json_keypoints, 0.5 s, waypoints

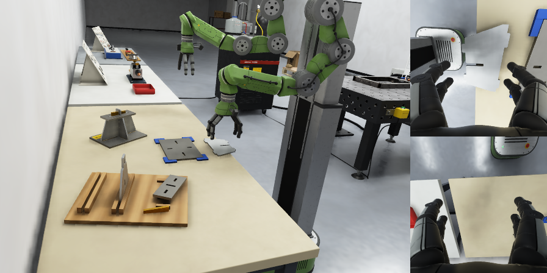R 446 -391 235, 0 0 -100, 0 100 0, 126, tips 18 -74 147, 18 74 147, -18 74 147, -18 -74 147. L 399 115 58, 0 0 -100, 100 3 0, 104, tips 19 60 147, 18 -60 147, -18 -59 147, -18 60 146. Base. Camera 895 1270 539, -31 -88 -37, -95 31 8
{"right": {"points": [446.5, -391.0, 355.4, 446.0, -464.0, 235.4, 446.0, -317.9, 235.5], "thumb": [18.4, -73.8, 146.7], "index": [18.4, 73.7, 146.7], "middle": [-18.4, 73.6, 146.7], "ring": [-18.4, -73.7, 146.7]}, "left": {"points": [398.7, 115.2, 177.9, 460.6, 116.6, 57.9, 336.8, 113.3, 57.9], "thumb": [18.6, 60.0, 146.5], "index": [18.4, -59.8, 146.8], "middle": [-18.4, -59.4, 146.8], "ring": [-18.4, 60.2, 146.3]}, "base": [0.0, 0.0, 0.000]}

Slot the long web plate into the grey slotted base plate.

{"right": {"points": [439.9, -391.0, 357.9, 440.1, -464.0, 237.8, 440.1, -317.9, 237.9]}, "left": {"points": [393.1, 115.3, 180.1, 455.6, 116.6, 60.4, 331.8, 113.4, 59.8], "thumb": [18.6, 60.3, 146.5], "index": [18.4, -59.5, 146.6], "middle": [-18.4, -59.4, 146.6], "ring": [-18.4, 60.5, 146.3]}, "base": [-97.0, 0.0, -0.002]}
